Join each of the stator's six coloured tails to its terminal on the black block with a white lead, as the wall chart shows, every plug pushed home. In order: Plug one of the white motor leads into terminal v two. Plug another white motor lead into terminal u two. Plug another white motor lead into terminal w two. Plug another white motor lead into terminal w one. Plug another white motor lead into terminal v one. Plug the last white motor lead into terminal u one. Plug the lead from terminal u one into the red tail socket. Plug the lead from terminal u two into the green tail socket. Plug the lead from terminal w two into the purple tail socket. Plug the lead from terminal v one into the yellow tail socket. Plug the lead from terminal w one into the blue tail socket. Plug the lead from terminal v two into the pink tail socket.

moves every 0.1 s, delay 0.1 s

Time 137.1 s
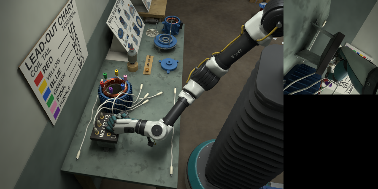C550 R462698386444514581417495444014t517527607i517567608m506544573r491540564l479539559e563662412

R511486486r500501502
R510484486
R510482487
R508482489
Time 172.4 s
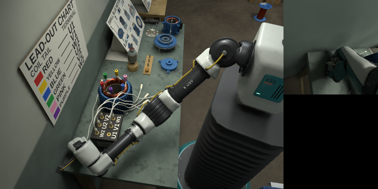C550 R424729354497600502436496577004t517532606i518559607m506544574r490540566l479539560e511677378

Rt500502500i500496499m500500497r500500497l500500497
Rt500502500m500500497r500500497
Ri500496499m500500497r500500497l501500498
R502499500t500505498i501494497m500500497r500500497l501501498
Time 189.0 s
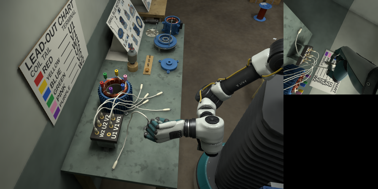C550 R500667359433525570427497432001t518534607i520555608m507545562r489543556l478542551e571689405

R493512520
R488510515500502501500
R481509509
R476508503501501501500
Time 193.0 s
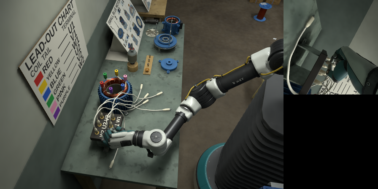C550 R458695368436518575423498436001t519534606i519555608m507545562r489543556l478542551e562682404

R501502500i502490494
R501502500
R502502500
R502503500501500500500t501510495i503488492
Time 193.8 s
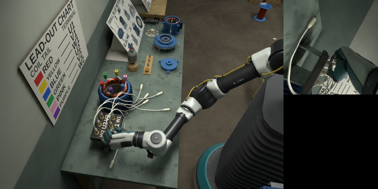C550 R458697368436517575424498436000t516535606i519555608m507545562r489543556l478542551e563683403

Rt504518490i504481486
hold
R501505501
hold
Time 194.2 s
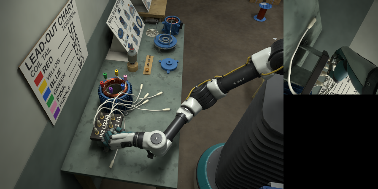C550 R458697368436517575424498436000t515535606i519555608m507545562r489543556l478542551e563683403

hold
hold
hold
hold
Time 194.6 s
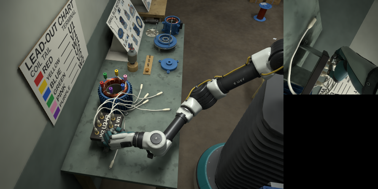C550 R458697368436517575424498436000t515535606i519555608m507545562r489543556l478542551e563683403

R502502501
R502499501t506516491i504483487
R502496501
R502493501500500500500i504484488
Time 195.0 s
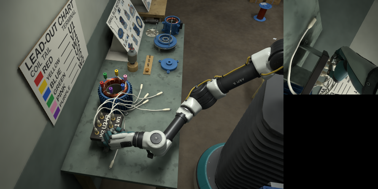C550 R458697368436517575424498436000t516535606i519554608m507545562r489543556l478542551e563683403

R501493501500500503500t505515492
R500494501500500505500t503511495i503488492
R500497501500500506500t502508497i502491494l500500499
R500498501500500506500
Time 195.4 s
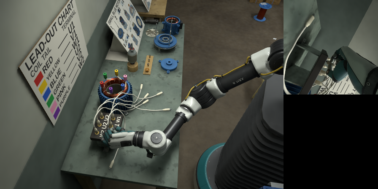C550 R458695368436515575424495436000t519534606i519554608m507545562r489543556l478542551e562682404

R500499501500500504500
R501499500500500502500l501500500
R501498500
hold
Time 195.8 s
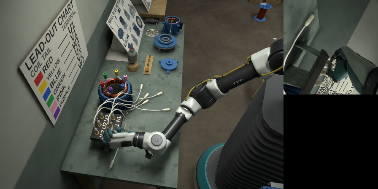C550 R458695368435512575424492436000t519534607i519554608m507545562r489543556l478542550e563683404

hold
R502498500501500498500
R502498499503500495500
R502498499504500493500
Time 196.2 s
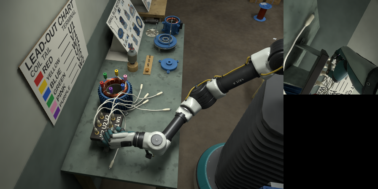C550 R458695368435512575424494436000t519534607i519554608m507545562r489543556l478542550e563683404

R502499499504500494500
R502499500502500496500
hold
hold
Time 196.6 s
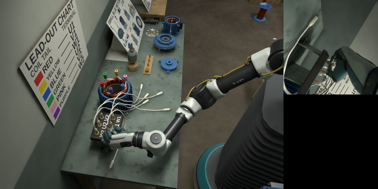C550 R458696368436514576424502435000t519534607i519554608m507545562r489543556l478542550e562683403

hold
R501498501t501510495i502490493
hold
R501500501i502489493
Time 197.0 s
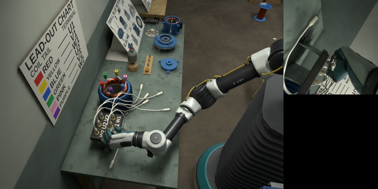C550 R458696368436514576424502435000t519534607i519554608m507545562r489543556l478542550e562683403

R501501501
R501502500
R501502500t501509496i502491494
R501503500
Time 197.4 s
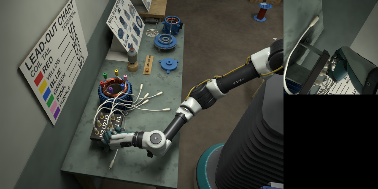C550 R458697368436514576424502435000t518534606i519554608m507545562r489543556l478542550e563683403

R501504501i502490494
R501504501t501511494i501488492
R501504501t502513493i502487491
Rt502515492i503485490
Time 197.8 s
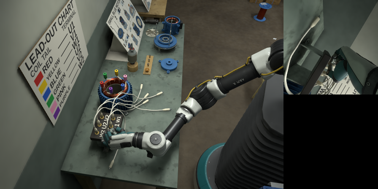C550 R458697368436514576424501435000t518534606i519555608m507545562r489543556l478542550e563683403

Rt503517491i503483488
Rt504518489i504482486
hold
hold
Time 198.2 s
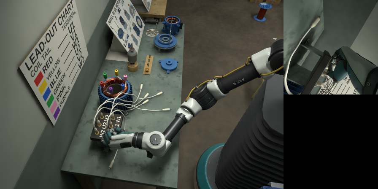C550 R458698368436514576424501435000t517535606i519555608m507545562r489543556l478542550e563683403

R501503501t504521487i505480484
R501504501
R501505501i505479484
R502507501t504521487
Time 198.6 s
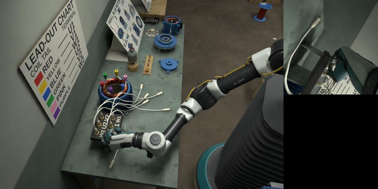C550 R458698368436514576424501435000t517535606i519555608m507545562r489543556l478542550e563683403

R502508501
R502509501
R501508502
R501507502
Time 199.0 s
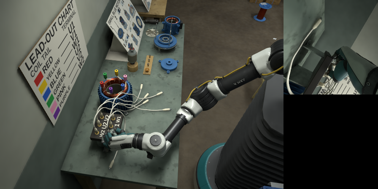C550 R458699368436514576424501435000t516535606i519555608m507545562r489543556l478542550e563683402

R502509502
R502510502
hold
hold
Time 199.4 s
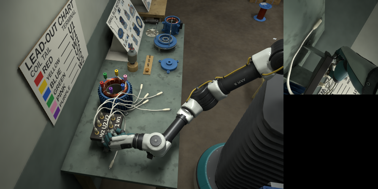C550 R458699368436514576424500435000t515535606i519555608m507545562r489543556l478542550e563683402

R502506501
R502503501
R502500502t505521486
R502497502
R502495502
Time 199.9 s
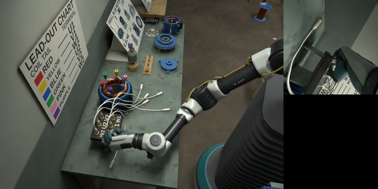C550 R458699368436514575424501435000t516535606i519555608m507545562r489543556l478542550e563683402

R502494502
R502494502
hold
hold
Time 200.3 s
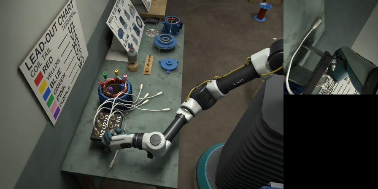C550 R458699368436515576424502435000t518535606i519555608m507545562r489543556l478542550e563683403

Rt502518489i504481486
R501496501t502516490i504483488
R501497501t501514491i503484489
Rt500511494i502488492
Rt500504498i501496498
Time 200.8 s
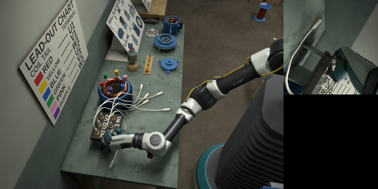C550 R458699368436514576424502435000t518535606i519555608m507545562r489543556l478542550e563683403

Rt500499500i499501500
Rt500497500i498503500
Rt500495501i499504499
R501498501t500489501i499511499m500499505r500498503l501498502
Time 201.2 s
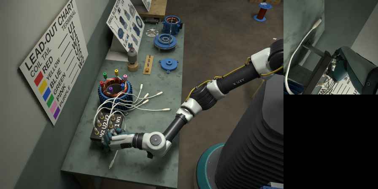C550 R458699368436514576424502436002t518534606i519557609m507545562r489543556l478542550e563683403

Rt500493501i499511499m500499506r500499503l501498505
Rt500498500i499506500m500500506r500499505l500499504
R502498499t500502499i499500500m500500506r500499503l500499506
R503497498i500498500m500500506r501497504
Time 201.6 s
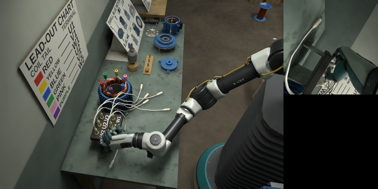C550 R458699368436514576424502435016t518525607i517568608m507544568r490542560l479540554e563683403

R505495495r500499505l501500504
R507493492
R509491490r500500502l500500501
R511488489r500500501
